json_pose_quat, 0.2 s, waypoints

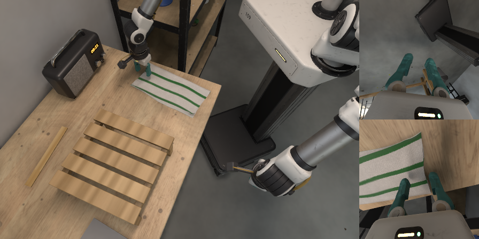R 544 -199 41, -2 3 -100, 61 -80 -4, 40. L 363 367 115, -25 -19 -95, -75 -58 31, 26. Camera 658 425 771, -20 -42 -88, -92 38 3
{"right": {"position": [0.544, -0.199, 0.041], "rotation": [0.018, -0.947, -0.319, 0.006], "gripper": 0.040}, "left": {"position": [0.363, 0.367, 0.115], "rotation": [0.141, 0.886, -0.435, -0.069], "gripper": 0.026}}

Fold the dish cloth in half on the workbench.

{"right": {"position": [0.544, -0.199, 0.037]}, "left": {"position": [0.362, 0.367, 0.115]}}
